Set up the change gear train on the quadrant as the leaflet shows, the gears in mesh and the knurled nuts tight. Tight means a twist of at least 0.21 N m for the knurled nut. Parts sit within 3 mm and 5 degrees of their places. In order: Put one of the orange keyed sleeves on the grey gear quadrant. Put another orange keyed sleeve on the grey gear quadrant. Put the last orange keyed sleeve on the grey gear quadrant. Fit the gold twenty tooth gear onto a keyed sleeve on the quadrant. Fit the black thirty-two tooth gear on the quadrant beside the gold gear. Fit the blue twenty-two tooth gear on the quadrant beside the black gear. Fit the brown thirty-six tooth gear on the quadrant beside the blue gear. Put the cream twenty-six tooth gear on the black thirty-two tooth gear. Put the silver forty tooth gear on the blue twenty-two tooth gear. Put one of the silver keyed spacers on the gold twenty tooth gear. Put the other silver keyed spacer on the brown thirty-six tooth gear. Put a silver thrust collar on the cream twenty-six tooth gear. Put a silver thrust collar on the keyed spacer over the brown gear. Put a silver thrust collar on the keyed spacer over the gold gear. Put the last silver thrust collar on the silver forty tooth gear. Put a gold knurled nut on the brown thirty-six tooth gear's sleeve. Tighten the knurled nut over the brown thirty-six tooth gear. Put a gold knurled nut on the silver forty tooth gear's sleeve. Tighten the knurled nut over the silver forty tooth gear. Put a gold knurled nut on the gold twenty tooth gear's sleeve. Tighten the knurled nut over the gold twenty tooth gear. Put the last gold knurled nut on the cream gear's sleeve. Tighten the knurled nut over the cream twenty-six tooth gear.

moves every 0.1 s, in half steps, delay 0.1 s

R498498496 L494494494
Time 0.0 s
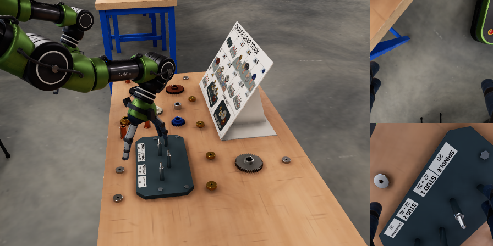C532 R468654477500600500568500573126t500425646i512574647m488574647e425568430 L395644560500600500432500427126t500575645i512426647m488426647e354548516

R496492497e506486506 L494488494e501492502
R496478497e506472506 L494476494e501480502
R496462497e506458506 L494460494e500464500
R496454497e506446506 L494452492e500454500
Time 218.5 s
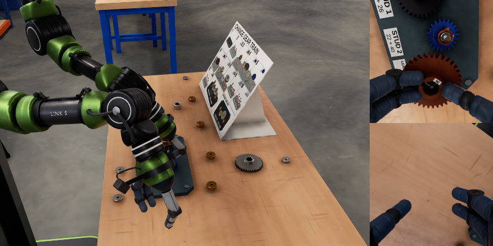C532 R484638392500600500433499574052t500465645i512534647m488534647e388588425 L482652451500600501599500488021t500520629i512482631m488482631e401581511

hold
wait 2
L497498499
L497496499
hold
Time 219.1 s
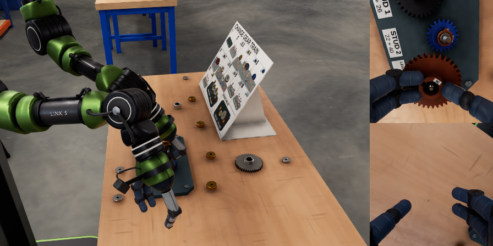C532 R484638392500600500433499574052t500465645i512534647m488534647e388588425 L482653451500600501599500488021t500520629i512482631m488482631e401580511

hold
L498498501
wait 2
L498500501
L497500499
L497502499
L497504499
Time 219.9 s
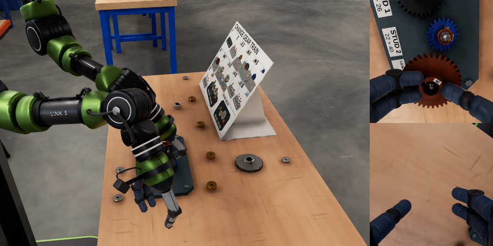C532 R484638392500600500433499574052t500465645i512534647m488534647e388588425 L482653451500600501599500488021t500520629i512482631m488482631e402580511

L498506501
L498508501
L498508501
L499506503
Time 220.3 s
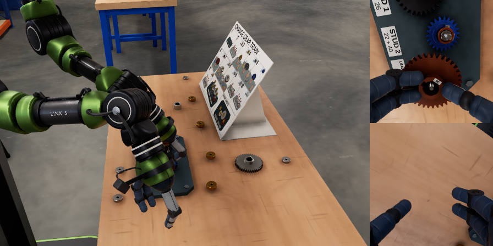C532 R484638392500600500433499574052t500465645i512534647m488534647e388588425 L482654451500600501599500488021t500520629i512482631m488482631e402580510

hold
hold
hold
L498502501500502500500
L496506502500504500500
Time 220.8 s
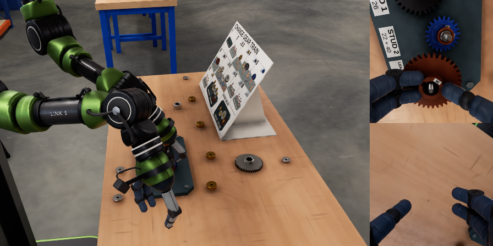C532 R484638392500600500433499574052t500465645i512534647m488534647e388588425 L482655451500600501599500488021t500520629i512482631m488482631e402580510

L498512501500506500500
L496518502500506500500
L498520501500506500500
L498518501500506500500
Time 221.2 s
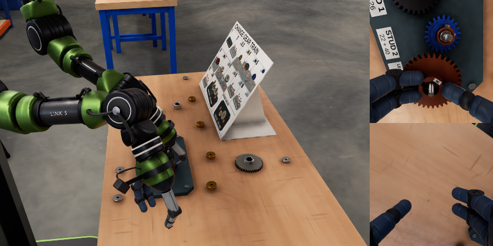C532 R484638392500600500433499574052t500465645i512534647m488534647e388588425 L482657451500600501599501486021t500520629i512482631m488482631e402580510

L496514502500506500500
L496510502
hold
L496504502499502498500
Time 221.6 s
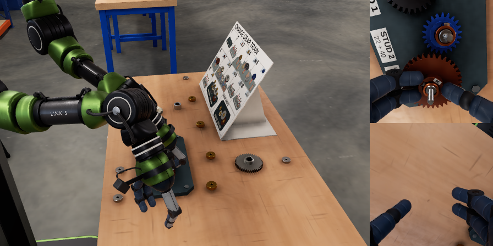C532 R484638392500600500433499574052t500465645i512534647m488534647e388588425 L482659451499600501599501483021t500520629i512482631m488482631e403580510

hold
hold
hold
L498500501
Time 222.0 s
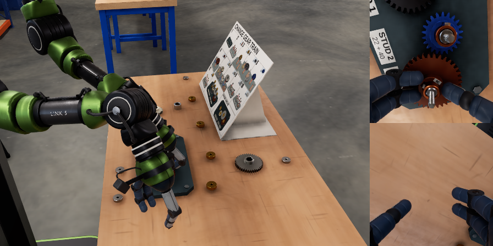C532 R484638392500600500433499574052t500465645i512534647m488534647e388588425 L482660451500600501598500482021t500520629i512483631m488482631e403580510

L499502503
L499506503
L500508504
L499510503
L497510504
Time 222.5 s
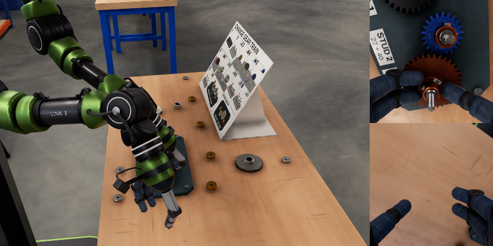C532 R484638392500600500433499574052t500465645i512534647m488534647e388588425 L482661451500600501598500482021t500520629i512482631m488482631e403580510

L496510502
L498508501
L498506501
L498504501
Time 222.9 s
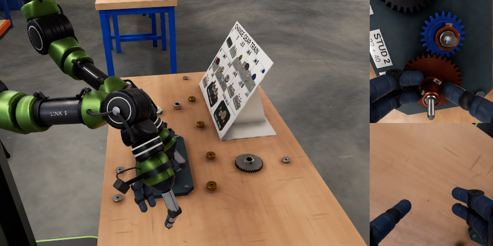C532 R484638392500600500433499574052t500465645i512534647m488534647e388588425 L482663451500600501598500482021t500520629i512483631m488482631e403579509

hold
L496502502
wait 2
Lt500496498i500504498m500504498
Lt500499500i500501500m500501500
Lt500502500i500498500m500498500
Lt500503500i500497500m500497500
Lt500504500i500496500m500496500
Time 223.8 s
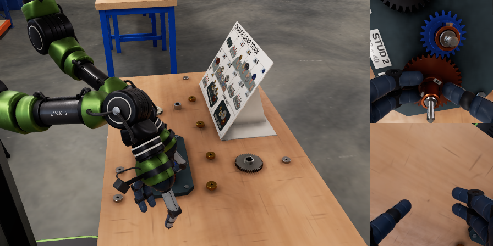C532 R484638392500600500433499574052t500465645i512534647m488534647e389588425 L482663451500600501598500482022t500521629i512482631m488482631e404579509

L496502502t500506501i500493500m500493500
Lt500507501m500492500
Lt500507501m500493500
L499502503t500506501m500495500
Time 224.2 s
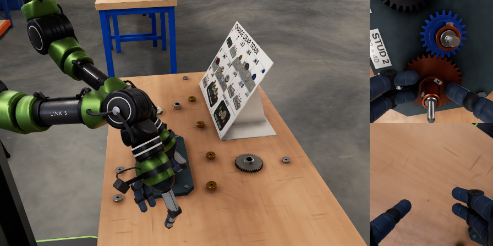C532 R484638392500600500433499574052t500465645i512534647m488534647e388588425 L482663451500600501598500482032t500525628i512476630m488476630e404579509

Lt500505501i500498500
Lt500501501m500499500
Lt500498500i500502500m500502500
Lt500493498i500505499m500505499
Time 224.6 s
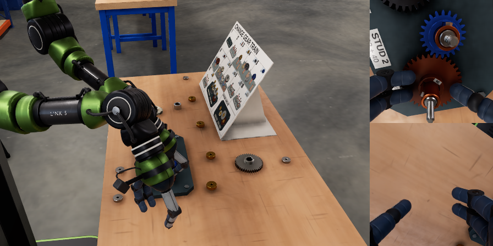C532 R484638392500600500433499574052t500465645i512534647m488534647e389588425 L482663451500600501598500482039t500529629i512474630m488472630e404579509

Lt500490497i500507498m500508498
hold
Lt500496500i500501500m500503500
Lt500507504i500494502m500496502
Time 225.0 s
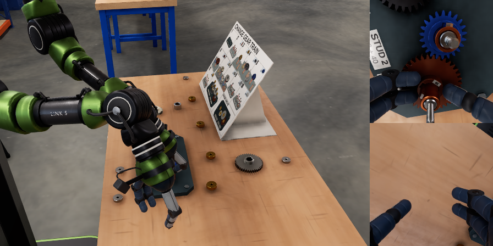C532 R484638392500600500433499574052t500465645i512534647m488534647e389588425 L482664451500600501598500482024t500521626i512480629m488479628e404579509

Lt500509504m500495502
Lt500509504
Lt500507503i500497501m500497501
Lt500505502
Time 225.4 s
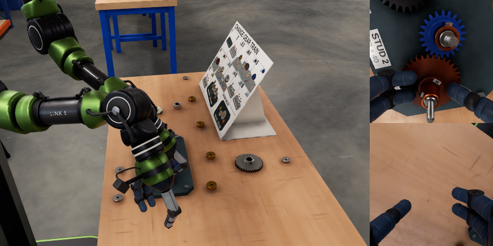C532 R484638392500600500433499574052t500465645i512534647m488534647e388588425 L482663451500600501598500482035t500527629i512475630m488475630e404579509

Li500498501m500498501
Li500498501m500498501
hold
L496502502t500502501m500498501
L496488502t500501501
L497470504
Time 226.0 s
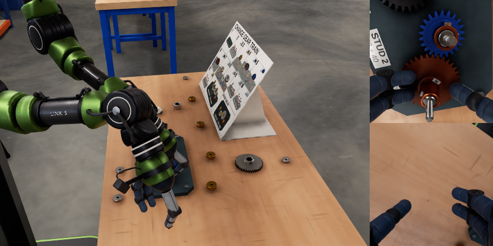C532 R484638392500600500433499574052t500465645i512534647m488534647e389588425 L482663451500600501598500482039t500529630i512474631m488474631e404579509

L498440501t500499500
L497412499t500497499i500501500m500501500
L493396504
L490392515501498502500m500501499
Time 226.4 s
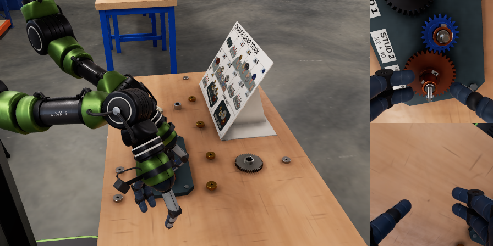C532 R484638392500600500433499574052t500465645i512534647m488534647e388588425 L482656451500600501598500482039t500529630i512473631m488473631e402580511

L488416545501494502500
L487446575501488502500
L487476595500482500500
L487492604500480500500
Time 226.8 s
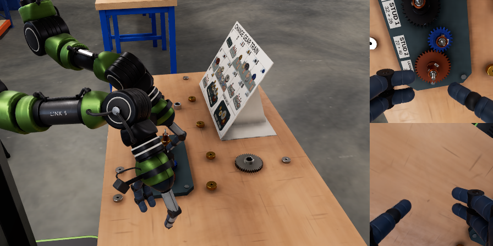C532 R484638392500600500433499574052t500465645i512534647m488534647e388588425 L481642456500600501599500485037t500528630i512474631m488474630e398583515

L486500607500478500500
L486500609500478500500
L486500609500478500500
L484500610500480500500
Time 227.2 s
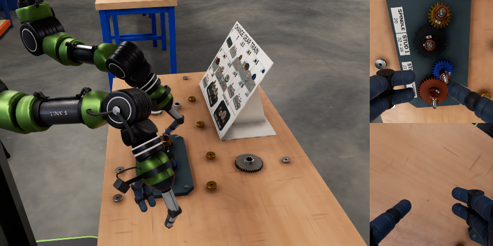C532 R484638392500600500433499574052t500465645i512534647m488534647e389588425 L479641472500600500600500496037t500527630i512474631m488474630e391585523

L481500614502480499500
L479502615503480501500
L481504614503478501500
L481506610500478500500
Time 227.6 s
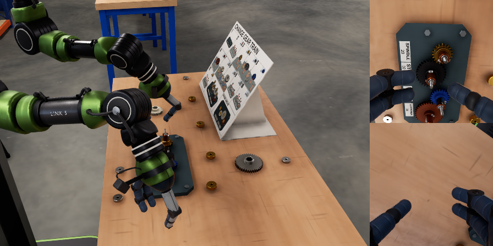C532 R484638392500600500433499574052t500465645i512534647m488534647e389588425 L477641490500600500600500507037t500527630i512474631m488474630e383587531

L483504609500478500500
L483502609500480500500
L484502610502480499500
L485500608502480499500
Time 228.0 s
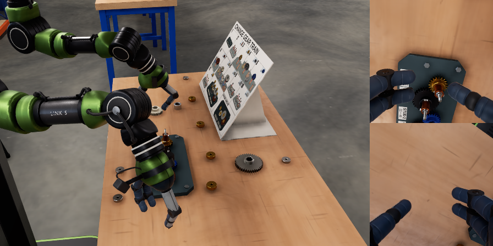C532 R484638392500600500433499574052t500465645i512534647m488534647e389588425 L475642507499600500598501519037t500527630i512474631m488474630e376588535

L484502610502480499500
L486502609502478499500
L484504610502478499500
L484506610500478500500
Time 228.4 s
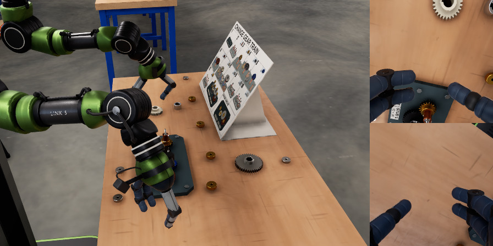C532 R484638392500600500433499574052t500465645i512534647m488534647e389588425 L473643525500600500595500530037t500527630i512474631m488474630e371588536

L483514609500480500500
L485522608500480500500
L486544589503484501500
L488568567502488499500
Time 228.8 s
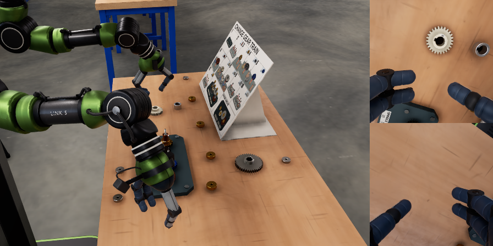C532 R484638392500600500433499574052t500465645i512534647m488534647e389588425 L471644542499600499591501541037t500527630i512474631m488474630e368587535

L492578540
L497576520502496499500
L499562507
L499550503
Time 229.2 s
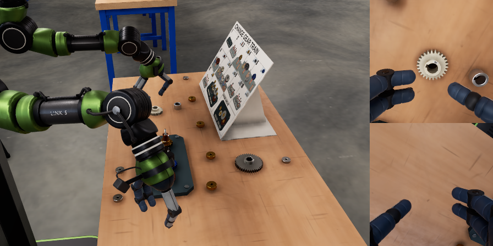C532 R484638392500600500433500574052t500465645i512534647m488534647e389588425 L470655550499600500589501545037t500527630i512474631m488474630e368587535

L498536501
L498524501
L497514499
hold
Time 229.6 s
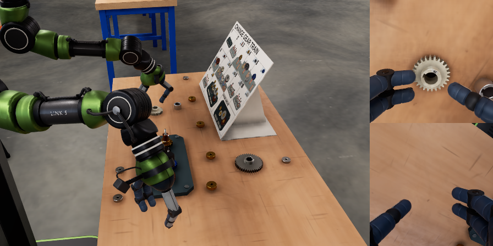C532 R484638392500600500433500574052t500465645i512534647m488534647e389588425 L470662551499600500589500546037t500527630i512474631m488474630e370588535

hold
hold
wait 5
L499502498t500499499i500501499
L502504499t500496499i500503499m500502500
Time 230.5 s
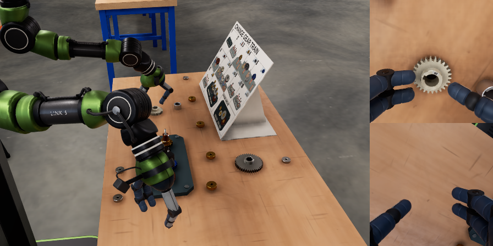C532 R484638392500600500433500574052t500465645i512534647m488534647e389588425 L470663550500600500589500546037t500527630i512474631m488474630e370588535

L504508498t500497500i500503500m500503500
L504512498t500498499i500502499m500502499
L502516499t500494498i500505499m500505499
L500516500t500499500i500501500m500501500
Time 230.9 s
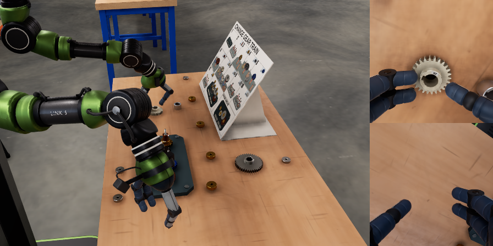C532 R484638392500600500433500574052t500465645i512534647m488534647e389588425 L470665550500600500589500546031t500524629i512476630m488476630e371588535

L501514502t500496499i500502500m500502500
L501512502t500503501i500498501m500499501
L501508502
L498508501
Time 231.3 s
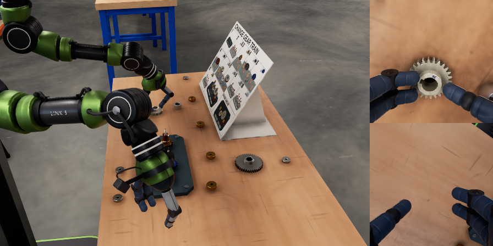C532 R484638392500600500433500574052t500465645i512534647m488534647e389588425 L471667550500600500589500546026t500521628i512478630m488478630e372588535

Lt500501501
L497502499
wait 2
Lt500496501i500505500m500505500
hold
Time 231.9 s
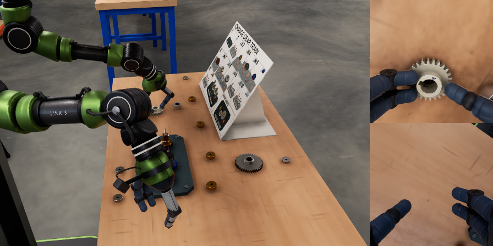C532 R484638392500600500433500574052t500465645i512534647m488534647e389588425 L471668550500600500589500546030t500524629i512477631m488477630e372588535

Lt500496500i500502500m500505500
Lt500495500i500499499m500505500
Lt500499500i500501499m500501500
Lt500497498i500505498m500502498
Lt500495497i500508498m500505497
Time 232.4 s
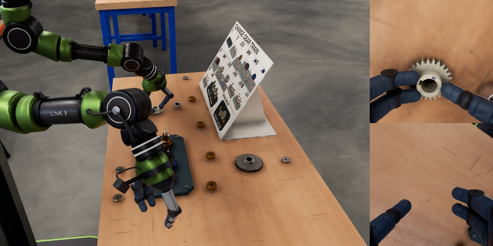C532 R484638392500600500433500574052t500465645i512534647m488534647e389588425 L471668550500600500589500546022t500519629i512478631m488482631e372588535

Lt500493496i500508497m500506497
hold
Lt500493497
Lt500494498
Lt500493497
L498498501
L498494501
L498490501t500495498i500506498m500505498
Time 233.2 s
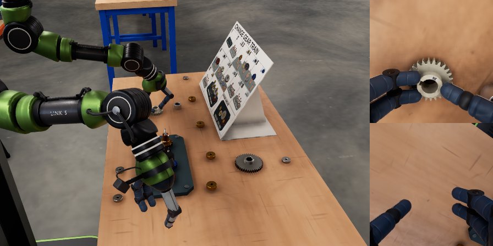C532 R484638392500600500433500574052t500465645i512534647m488534647e389588425 L471668550500600500589500546021t500519628i512480630m488482630e372588535

L498484501t500496498i500505498m500504498
L498478501
L498476501
L500474500
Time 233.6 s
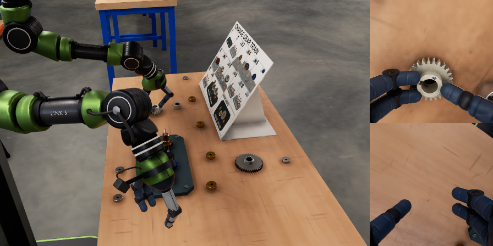C532 R484638392500600500433500574052t500465645i512534647m488534647e389588425 L471666550499600500589500546021t500519628i512479631m488482630e372588535

L497476499
L497476499
L497480499
L497486499
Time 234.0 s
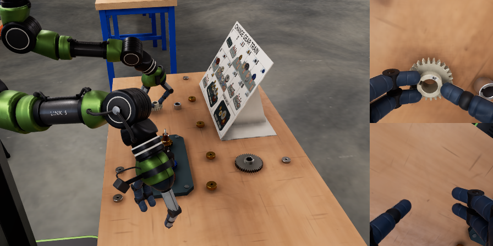C532 R484638392500600500433500574052t500465645i512534647m488534647e389588425 L471662550500600500589500546021t500519628i512479631m488482630e371588535

L497490499
hold
hold
hold
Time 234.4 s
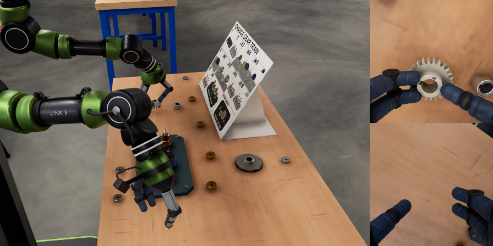C532 R484638392500600500433500574052t500465645i512534647m488534647e389588425 L471661550500600500589500546021t500519628i512479631m488482630e370588535

L500494491
L501490481
L503482467
L503478455
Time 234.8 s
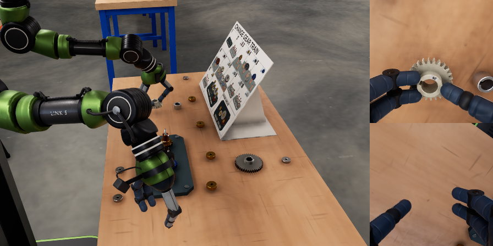C532 R484638392500600500433500574052t500465645i512534647m488534647e389588425 L471660548500600500589500546021t500519628i512479631m488482630e370588535

L503474446
L502472444500498500500
L503470442
L503468442
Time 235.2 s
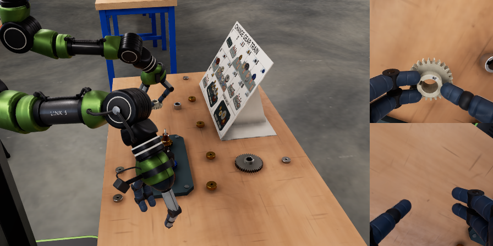C532 R484638392500600500433500574052t500465645i512534647m488534647e389588425 L472656540500600501589500546021t500519628i512479631m488482630e370588535

L505468441
L505468441
L507468440
L507468437498498501500
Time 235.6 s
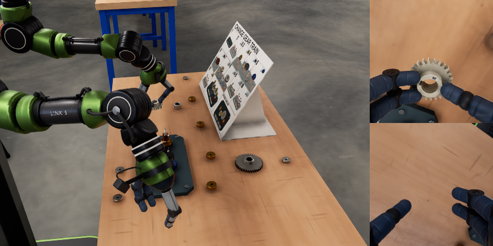C532 R484638392500600500433500574052t500465645i512534647m488534647e389588425 L473651531500600501589500546021t500519628i512479631m488482630e371588536

L507468437
L507470437
L507472437
L507472435
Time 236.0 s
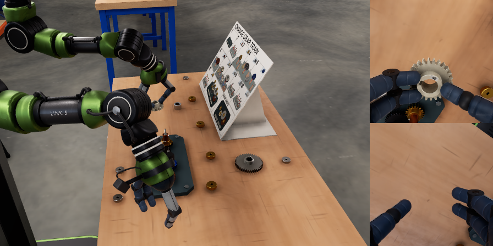C532 R484638392500600500433500574052t500465645i512534647m488534647e389588425 L474646521499600500588500547021t500519628i512479631m488482630e374588535

L507476435
L507480435
L507484435500498500500
L506490434
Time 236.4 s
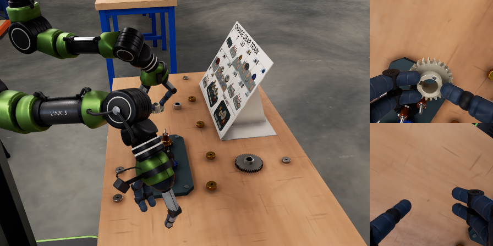C532 R484638392500600500433500574052t500465645i512534647m488534647e389588425 L476643511499600500588500547021t500519628i512479631m488482630e379588534

L506492434
L506496434t500496499
L507496435
L509496436
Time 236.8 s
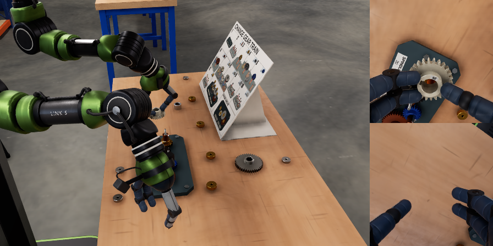C532 R484638392500600500433500574052t500465645i512534647m488534647e389588425 L477642500500600500588500548021t500519629i512479631m488482630e383587531

L510496438498498501500
L509496436
L507496435
L504500439
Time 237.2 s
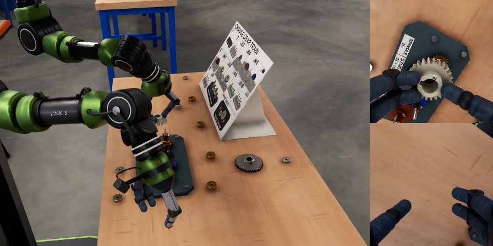C532 R484638392500600500433500574052t500465645i512534647m488534647e389588425 L479641490499600500587501549021t500519629i512480631m488482630e389586527

L502504444
L501512454
L500516470
L499518485
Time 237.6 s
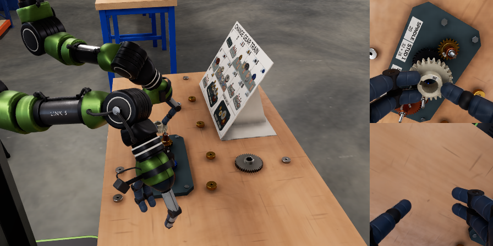C532 R484638392500600500433499574052t500465645i512534647m488534647e388588425 L479642481499600500587501549021t500519629i512480631m488482630e393585523

L499516494
L499512498
hold
hold
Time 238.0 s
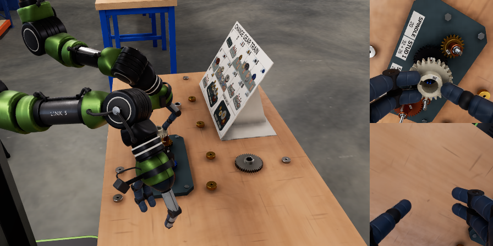C532 R484638392500600500433499574052t500465645i512534647m488534647e388588425 L479645480499600500587501549021t500519629i512480631m488482630e394585522

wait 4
L497500504
hold
hold
hold
L498502501502500499500
L500506500
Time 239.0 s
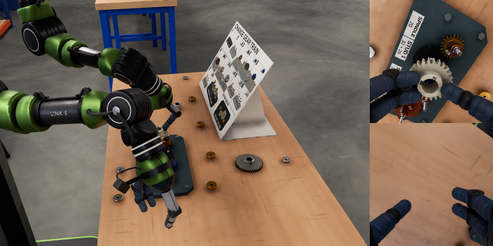C532 R484638392500600500433499574052t500465645i512534647m488534647e388588425 L479646480499600500587501549021t500519629i512480631m488482630e394585522

L500514500
L500520500501498497500
L497524499
L496526497
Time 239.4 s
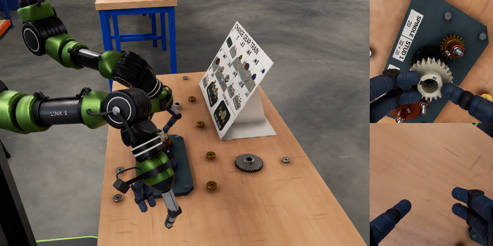C532 R484638392500600500433499574052t500465645i512534647m488534647e388588425 L480648480500600501587500549021t500519629i512480631m488482630e394585521

L496522497
L497518499
L498512501
L498508501
